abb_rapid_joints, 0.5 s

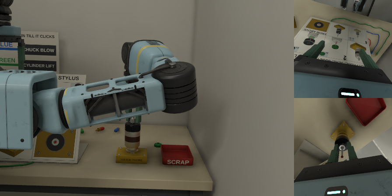R joints 26 101 17 112 106 -100 -123, 383 -475 1040, 0 -1 -100, -52 -85 1, 26. L joints 154 1 -80 84 -54 102 -90, 360 -65 1196, 0 0 -100, 0 100 0, 110. Torso joints 389. Base. Camera -581 -514 1289, 98 0 -18, 0 -100 4
T_ROB_R: MoveAbsJ [26.2,100.8,17.2,112.3,105.6,-99.9,-123.2], vmax, fine, tool0;
T_ROB_R: g_MoveTo 25.6;
T_ROB_L: MoveAbsJ [154.4,1.5,-80.2,83.8,-54.3,102.4,-90.4], vmax, fine, tool0;
T_ROB_L: g_MoveTo 110.0;
Set_torso [388.7];
Set_base [0.0,0.0,0.0];

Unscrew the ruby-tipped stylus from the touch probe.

T_ROB_R: MoveAbsJ [29.8,102.7,12.0,112.3,107.0,-97.4,-58.8], vmax, fine, tool0;
Set_base [0.1,0.0,0.0];
